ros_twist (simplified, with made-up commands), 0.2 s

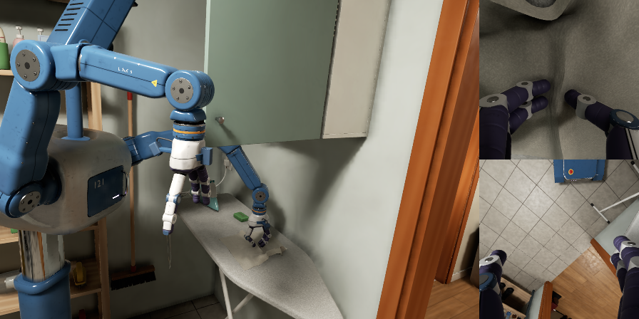R 547 -225 1330, 0 0 -100, 0 100 0, 126, tips 0 -75 146, 12 74 147, -12 74 147. L 558 466 894, 2 1 -100, -77 -63 -2, 18, tips 0 15 141, 12 -18 144, -12 -21 144. Camera 800 -769 1601, -26 93 -26, 96 29 7

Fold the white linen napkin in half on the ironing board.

right_twist: {linear: {x: 0.000, y: 0.000, z: 0.000}, angular: {x: 0.00, y: 0.00, z: 0.00}}
right_gripper: {position: 0.126}
right_thumb: {thumb_x: 0.000, thumb_y: 0.000, thumb_z: 0.000}
right_index: {index_x: 0.000, index_y: 0.000, index_z: 0.000}
right_middle: {middle_x: 0.000, middle_y: 0.000, middle_z: 0.000}
left_twist: {linear: {x: 0.000, y: 0.001, z: -0.003}, angular: {x: -0.01, y: 0.00, z: 0.00}}
left_gripper: {position: 0.015}
left_thumb: {thumb_x: 0.000, thumb_y: 0.013, thumb_z: 0.009}
left_index: {index_x: 0.000, index_y: -0.005, index_z: 0.005}
left_middle: {middle_x: 0.000, middle_y: 0.000, middle_z: 0.000}
